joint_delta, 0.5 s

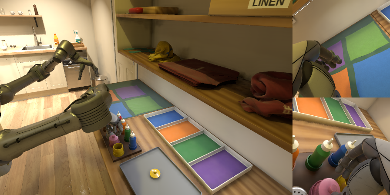R joints 103 52 -93 104 -103 97 -55, 590 -176 108, 0 0 -100, 57 -82 0, 36, tips 14 25 134, 26 77 135, 6 76 136, -11 44 71. L joints 74 62 -34 117 71 -103 61, 637 244 302, 0 0 -100, -100 0 0, 104, tips 9 10 133, 25 -112 135, 7 -113 135, -11 -113 131. Torso joints 581. Base. Camera 280 -839 699, 56 69 -46, 78 -62 2

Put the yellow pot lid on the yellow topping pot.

R511506507497510508488501t500500500i500500500m500500500r500500499 L500500500500500500500500
